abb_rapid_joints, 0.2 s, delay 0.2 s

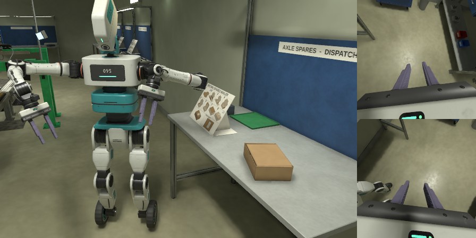R joints 102 50 -111 94 113 -57 -13, 528 -181 176, 14 42 -90, 76 -63 -18, 50. L joints 62 72 -47 128 75 -84 81, 463 280 257, 48 -13 -87, 40 -85 35, 40. Torso joints 402. Base. Camera 1644 529 700, -94 -7 -34, -8 100 0
T_ROB_R: MoveAbsJ [102.4,50.4,-110.6,93.8,112.8,-56.9,-13.1], vmax, fine, tool0;
T_ROB_R: g_MoveTo 50.4;
T_ROB_L: MoveAbsJ [62.4,72.0,-47.4,128.2,75.3,-83.8,81.2], vmax, fine, tool0;
T_ROB_L: g_MoveTo 40.0;
Set_torso [402.3];
Set_base [0.0,0.0,0.0];

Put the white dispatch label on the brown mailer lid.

T_ROB_R: MoveAbsJ [102.4,50.0,-110.6,93.5,112.8,-57.0,-13.0], vmax, fine, tool0;
T_ROB_L: MoveAbsJ [62.2,72.5,-47.3,128.3,75.5,-83.3,81.0], vmax, fine, tool0;
Set_base [-10.6,0.0,-1.6];
